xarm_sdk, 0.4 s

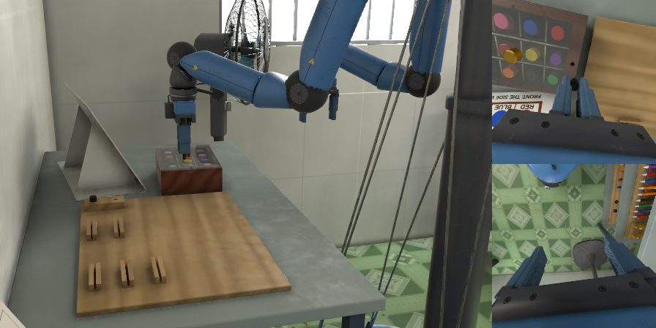R 390 -217 130, 0 0 -100, 54 84 0, 94. L 503 284 123, 0 1 -100, -74 68 0, 14. Base. Camera -396 1317 496, 54 -79 -29, -82 -57 1
right.set_servo_cartesian([390.4, -216.7, 130.2, 179.9, 0.1, 147.3])
right.set_gripper_position(850)
left.set_servo_cartesian([502.6, 283.8, 123.1, 179.9, 0.3, -132.6])
left.set_gripper_position(128)
base.move(0.0, 0.0, 0.0)

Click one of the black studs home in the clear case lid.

right.set_servo_cartesian([390.8, -216.3, 130.3, 179.9, 0.1, 147.3])
left.set_servo_cartesian([495.9, 266.2, 104.3, 180.1, 0.1, -132.6])
left.set_gripper_position(4)
base.move(0.1, 0.2, 0.0)
